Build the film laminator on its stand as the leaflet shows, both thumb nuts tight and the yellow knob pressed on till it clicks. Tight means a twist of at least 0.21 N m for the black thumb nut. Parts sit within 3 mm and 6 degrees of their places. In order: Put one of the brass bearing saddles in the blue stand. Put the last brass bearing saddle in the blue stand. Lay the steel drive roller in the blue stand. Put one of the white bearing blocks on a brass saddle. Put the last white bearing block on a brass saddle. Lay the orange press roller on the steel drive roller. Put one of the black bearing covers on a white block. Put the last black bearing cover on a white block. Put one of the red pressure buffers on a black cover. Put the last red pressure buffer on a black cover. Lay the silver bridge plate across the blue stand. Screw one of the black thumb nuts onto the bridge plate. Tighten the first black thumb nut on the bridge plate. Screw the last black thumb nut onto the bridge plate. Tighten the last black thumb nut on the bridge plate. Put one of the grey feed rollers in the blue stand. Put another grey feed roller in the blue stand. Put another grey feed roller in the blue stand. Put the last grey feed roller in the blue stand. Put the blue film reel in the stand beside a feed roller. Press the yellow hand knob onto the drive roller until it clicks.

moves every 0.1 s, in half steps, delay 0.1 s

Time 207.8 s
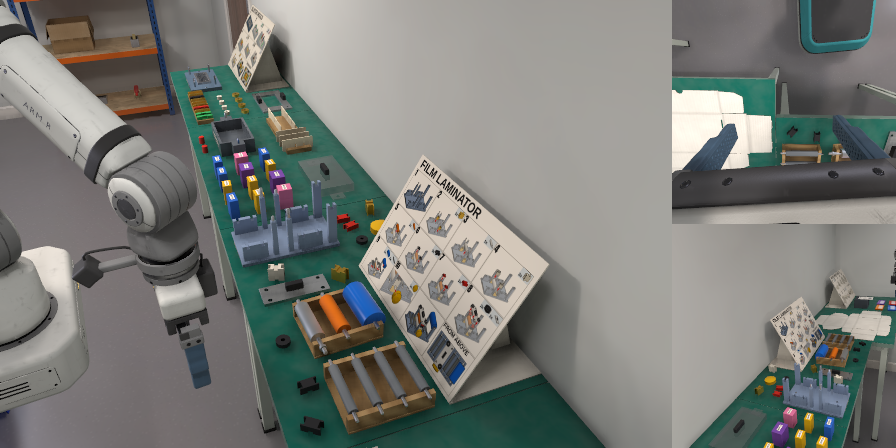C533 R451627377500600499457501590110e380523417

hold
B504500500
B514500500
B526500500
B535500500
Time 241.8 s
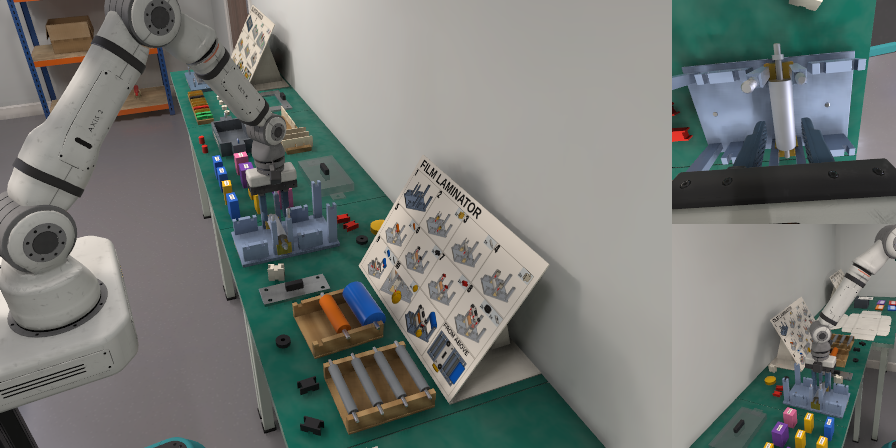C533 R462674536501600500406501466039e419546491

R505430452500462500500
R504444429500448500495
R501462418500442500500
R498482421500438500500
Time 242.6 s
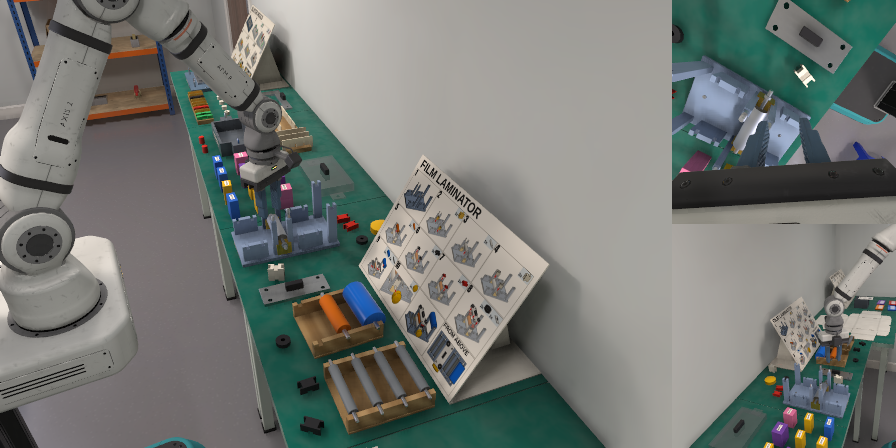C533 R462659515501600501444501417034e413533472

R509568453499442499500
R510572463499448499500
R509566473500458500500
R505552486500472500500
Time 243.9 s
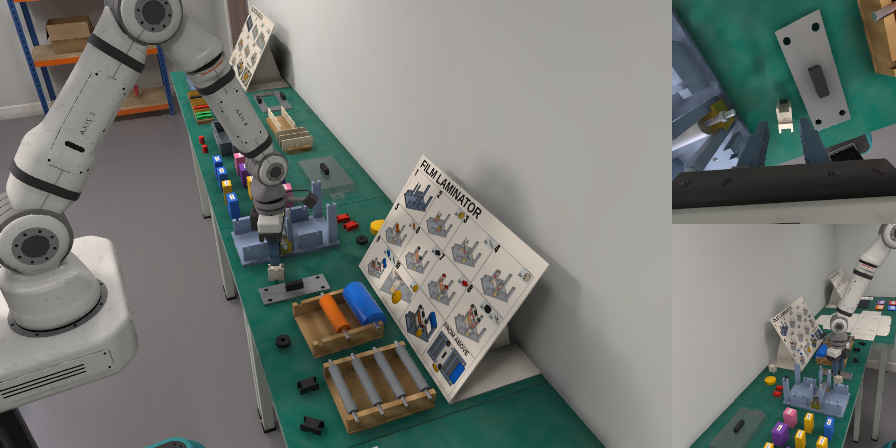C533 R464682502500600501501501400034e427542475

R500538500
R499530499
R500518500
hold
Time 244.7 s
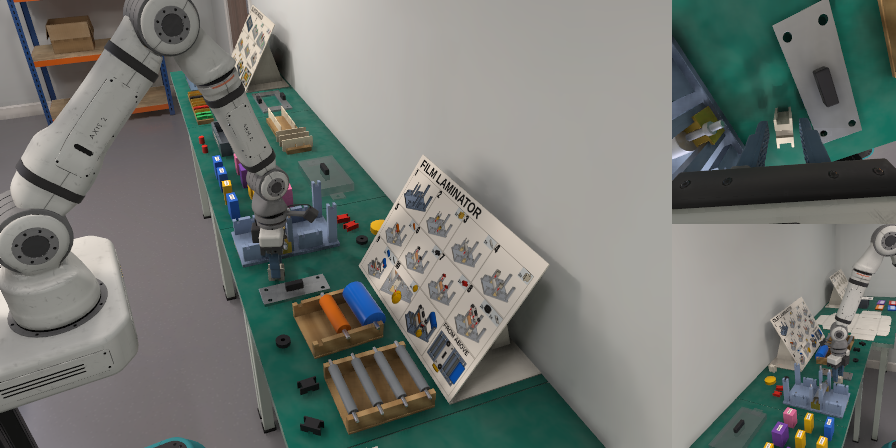C533 R464690502500600501502501400034e431547479

R500500500500500500500
hold
hold
hold
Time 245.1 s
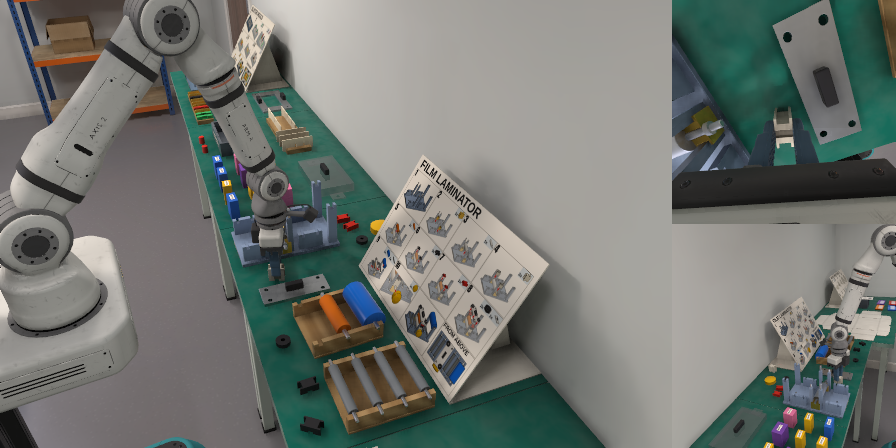C533 R464690502500600501502501400018e431547479

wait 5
R500502500
hold
hold
R500484500
R500466503
R505446513500496500500
R508432524500490500500
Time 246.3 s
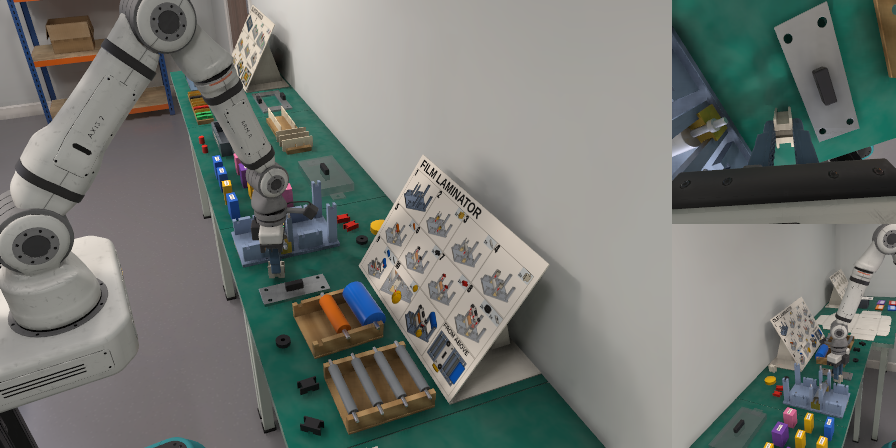C533 R464687502500600501502501400018e429545477

R512416539500480500500
R511404549500470500500
R508404558500466500500
R506414564500468500500
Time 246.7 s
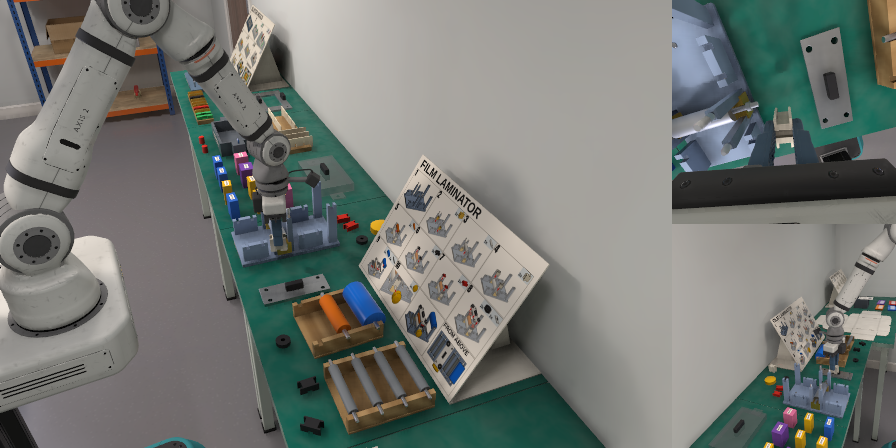C533 R466671509500600501515501401018e420538474

R503434561500476500500
R498456554500484500500
R498482537
R499500524
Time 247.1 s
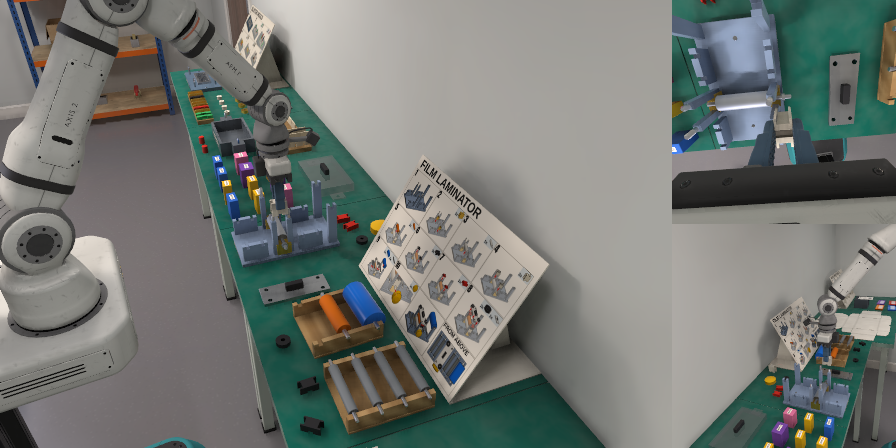C533 R466656521500600501533501406018e414535475

hold
R500504503
hold
hold
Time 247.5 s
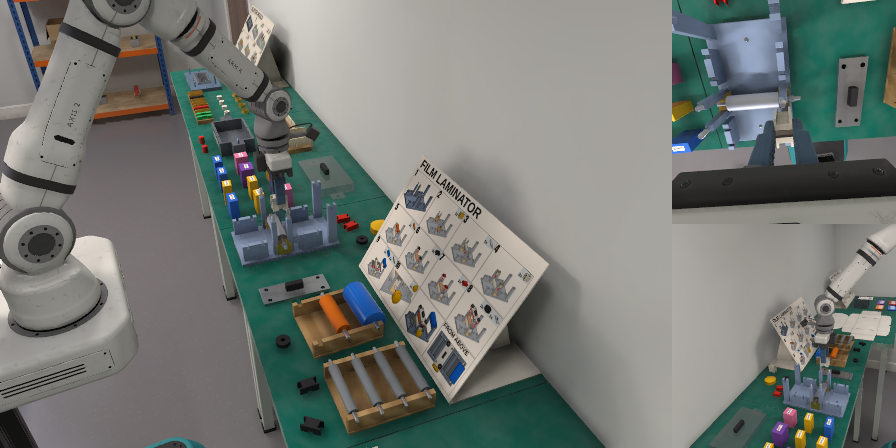C533 R466657524500600501534501406018e414536477

R501508499
R501516499
R501524499
R500524500
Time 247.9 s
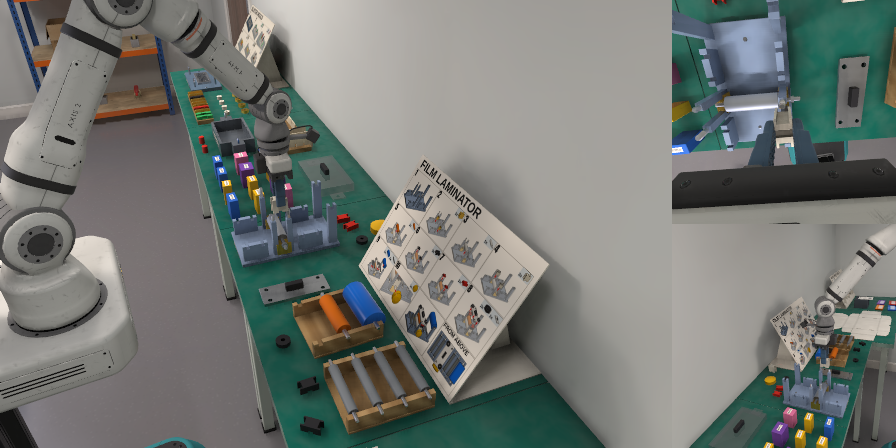C533 R466658524500600501534501406018e415536477

R500522500
R500516500
R500508500
hold
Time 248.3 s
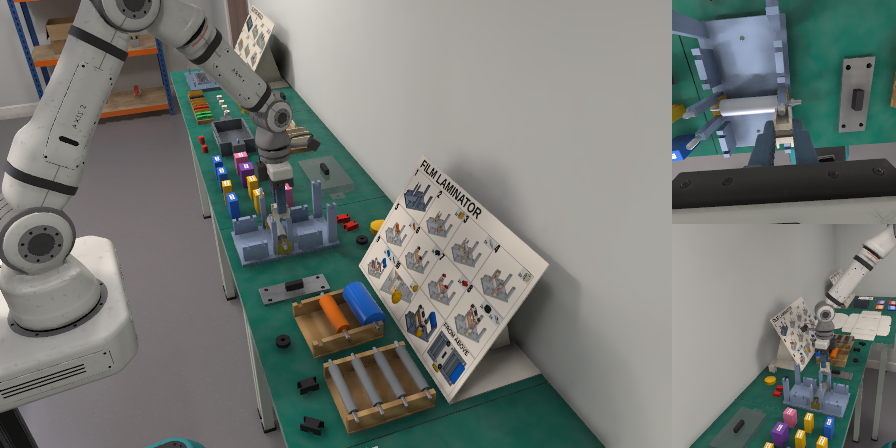C533 R466663524500600501534501406018e417538479

hold
hold
R499500501499500501500
R499502501
R499506501
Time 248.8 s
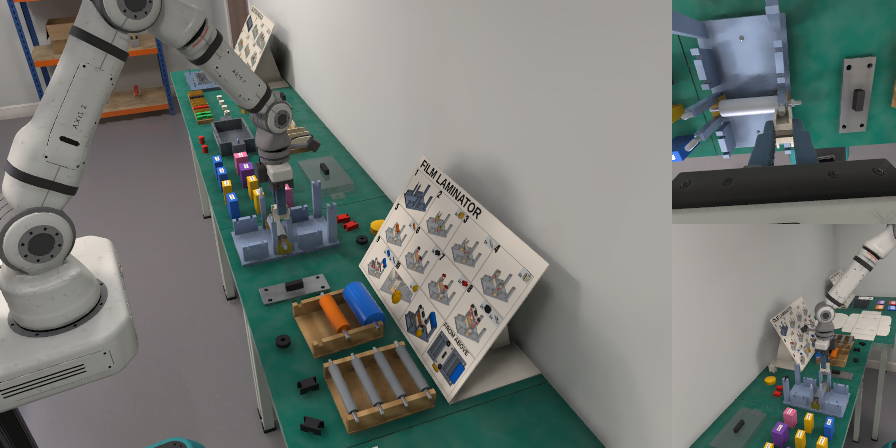C533 R466663524500600501533501406018e417538479

R500510500
R500520500
R500530500
R500544500
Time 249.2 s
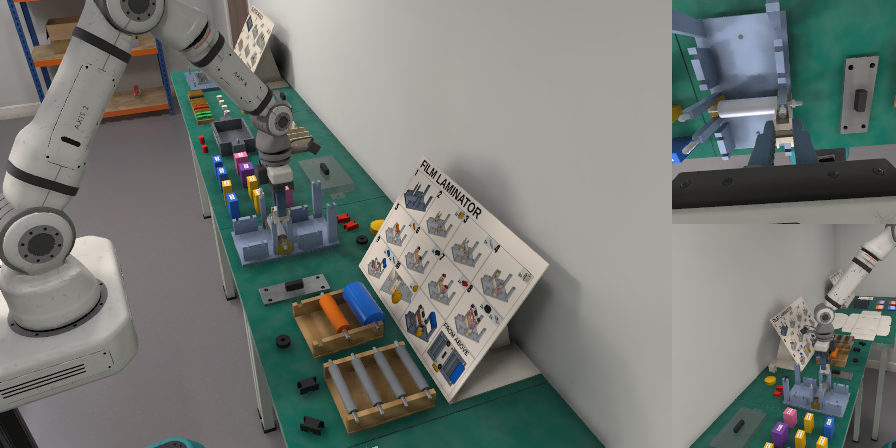C533 R466665524500600501534501406018e418540480

R500554500
R500554500
R500544500
R500528500
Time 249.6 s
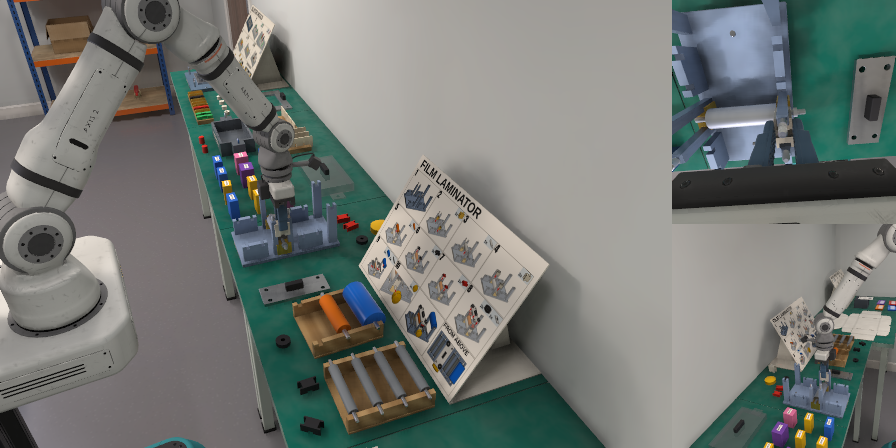C533 R466676524499600500534501406018e423545484

R500518500
R500508500
hold
hold
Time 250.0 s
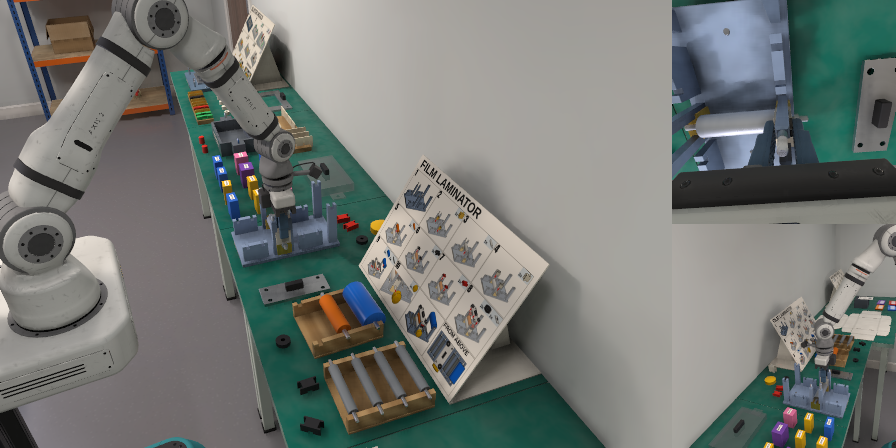C533 R466680524500600501534501406018e425547486

R500502500500500500515
R500502500500500500510
hold
hold
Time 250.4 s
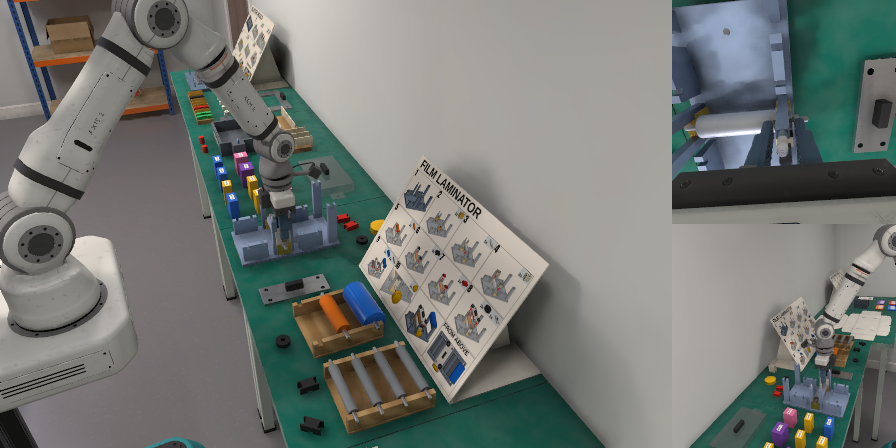C533 R466680524500600501533501406028e425547486

R499490499
R497476500
R499454499
R500434500
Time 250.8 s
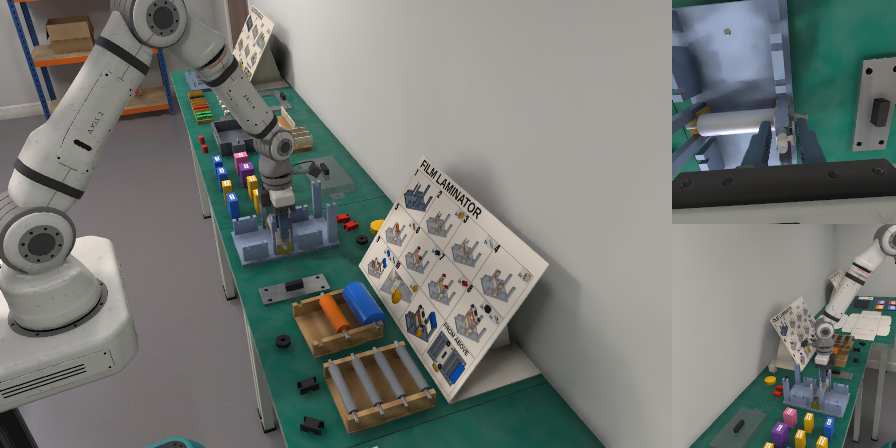C533 R466678524500600501533501406028e424546485

R501424499
R504428498500502500500
R521440501497504497500
R545456505496508493500
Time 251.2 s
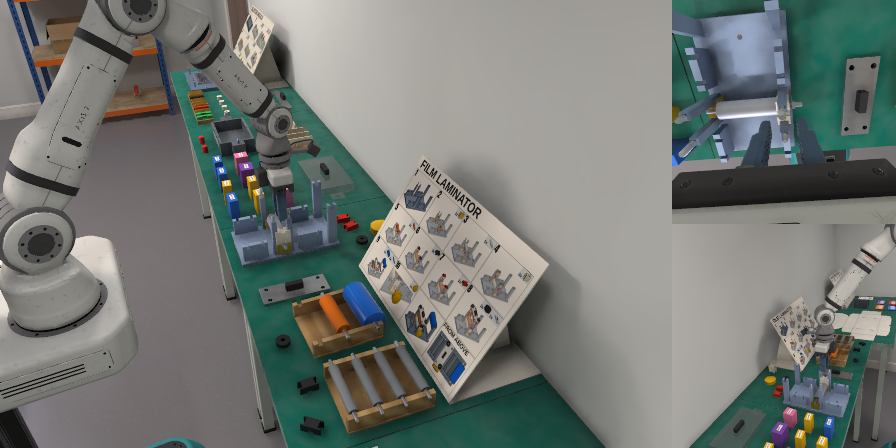C533 R466664524500600501533501406028e418539480

R571470510494510486513
R594480515491516480500
R609488522491520475500
R617496528491522472500
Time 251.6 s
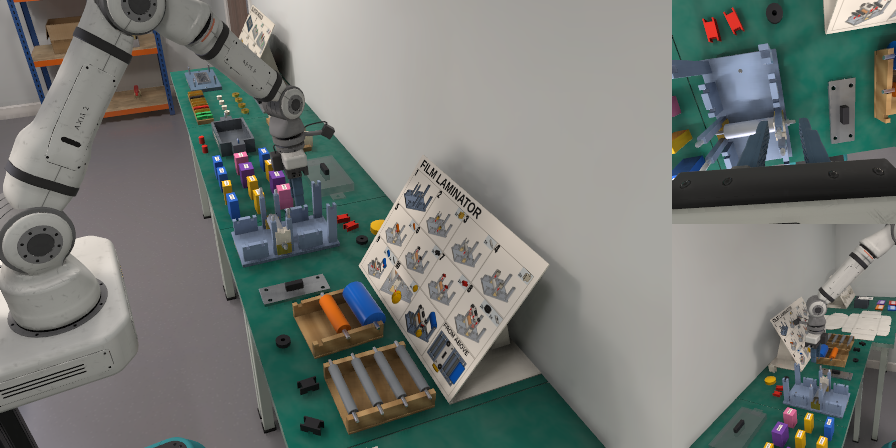C533 R479657526509600497526494404038e420540480

R618502530491522469500
R617508528492522468500
R614518520494520469500
R612530510495518473500
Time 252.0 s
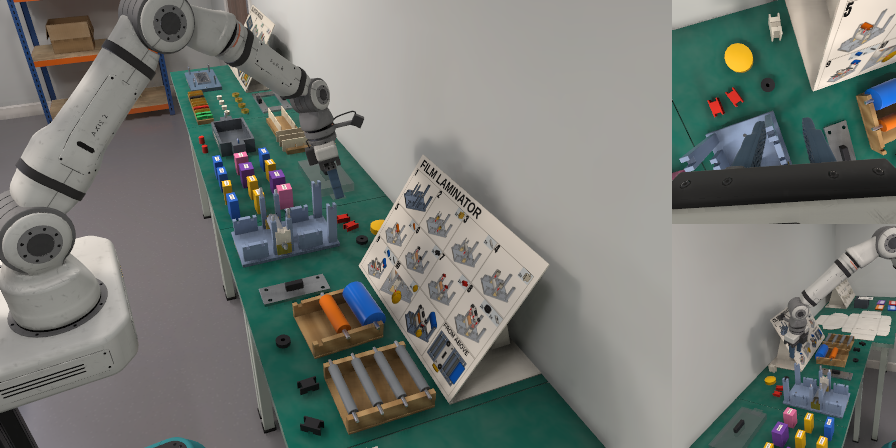C533 R503657532527595488508485401041e428550487

R608542503497514477500
R603552496498508484500
R593558492498504490500
R585562490
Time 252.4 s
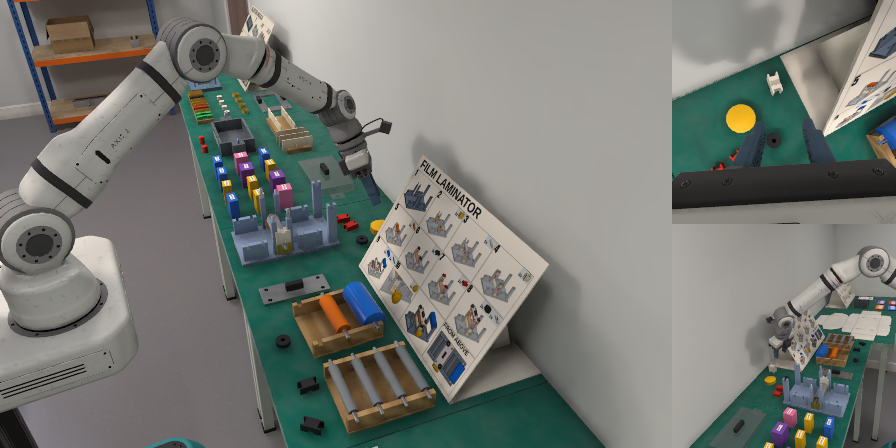C533 R525664533539590482496482402041e439565492

R571560490
R554554490
R532542492
R515530495
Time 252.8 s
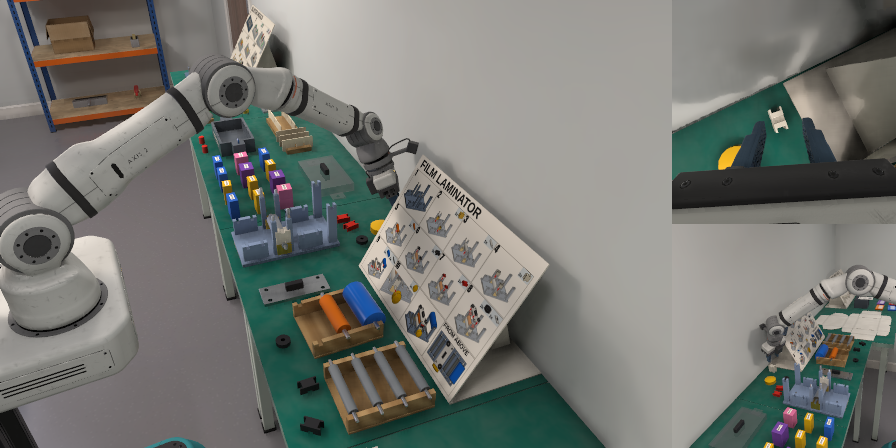C533 R540676531541589481494482402041e448581493

R506516500
hold
hold
hold
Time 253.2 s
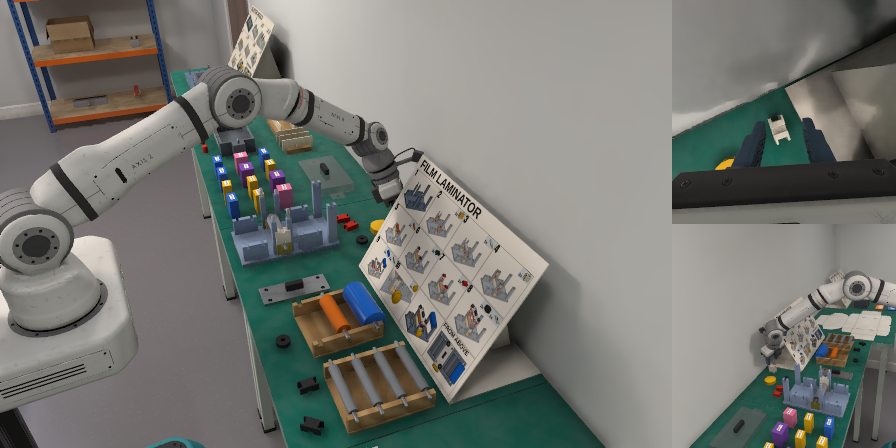C533 R542680531541589481495482402041e450585494

hold
R496512502
R494524503
R494536503
R499538501
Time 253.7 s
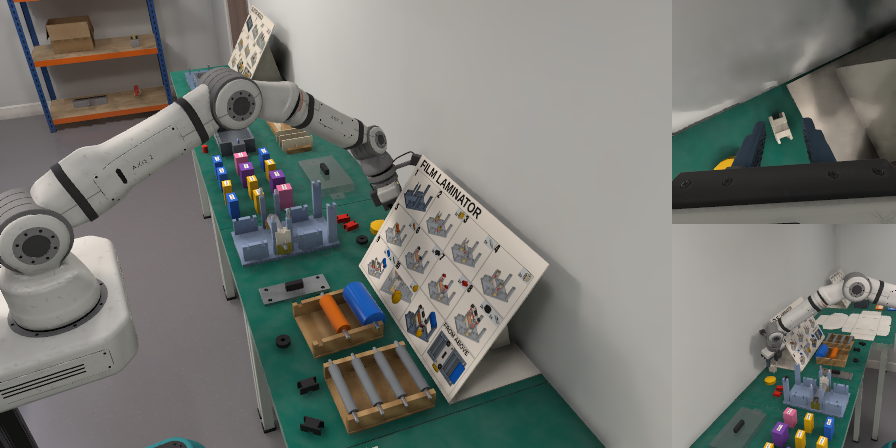C533 R541684531541589481495482402041e450586494

R497532500
R500520500
R500508500
hold
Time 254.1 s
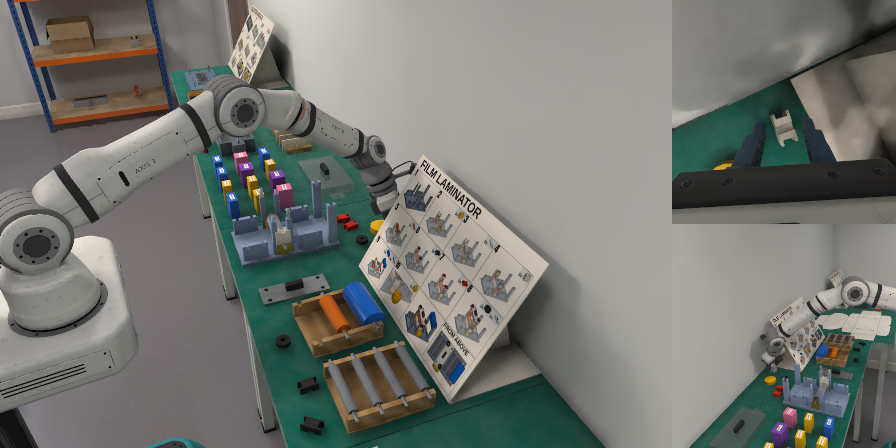C533 R541689531541589481495482402041e451590495

hold
R497500500500500500468
hold
R500500500
hold
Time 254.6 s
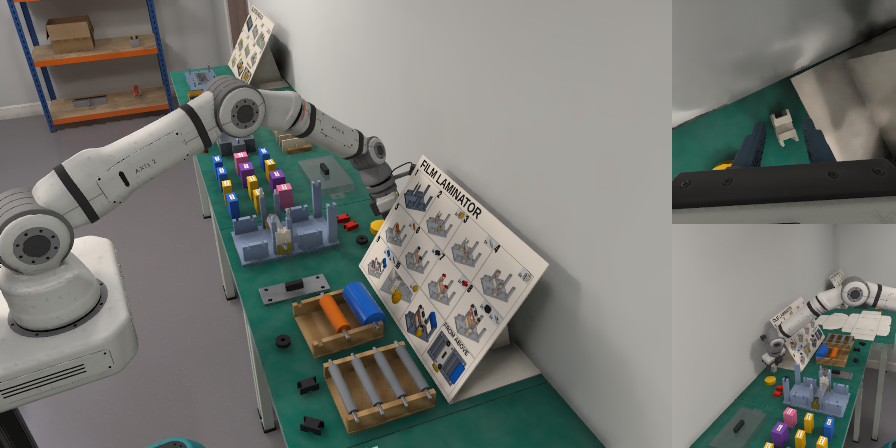C533 R541690531541589481495482402041e451590495

hold
hold
hold
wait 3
R499484501
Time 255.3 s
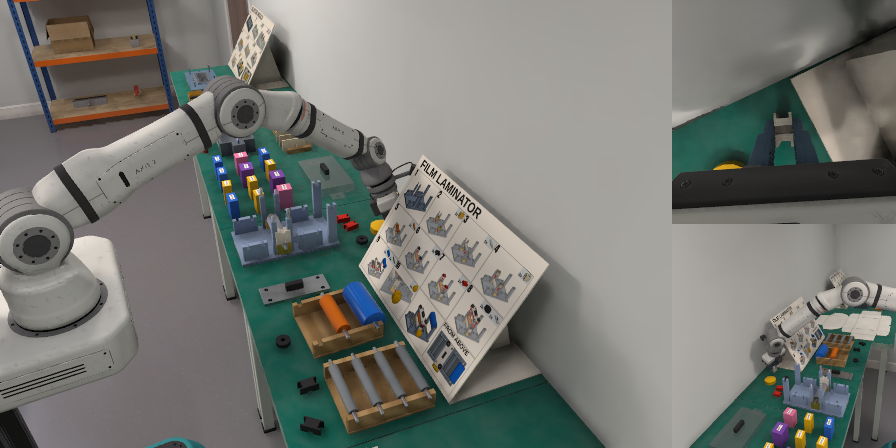C533 R541690531541589481495482402019e451590495

R494468503
R478454509503496500500
R459452516503494503500
R434450528504490504500
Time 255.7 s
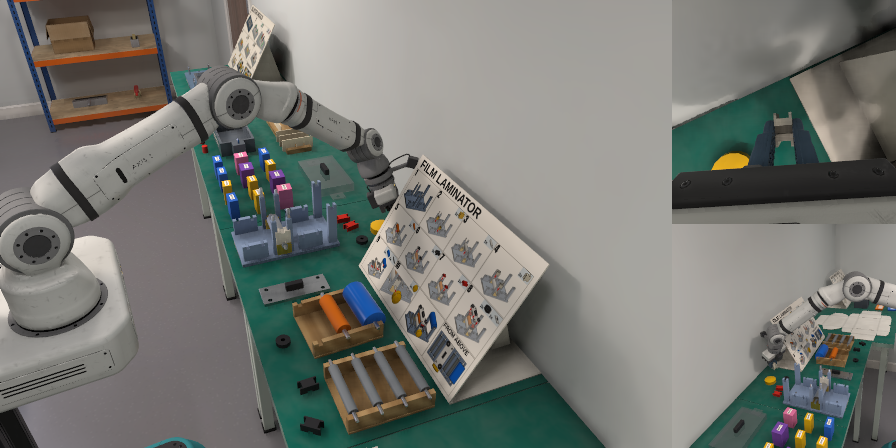C533 R539685532541589482496482402019e450585495

R415454537506486506500
R400456540509482505500
R398458540510480507500
R398462540511478505500
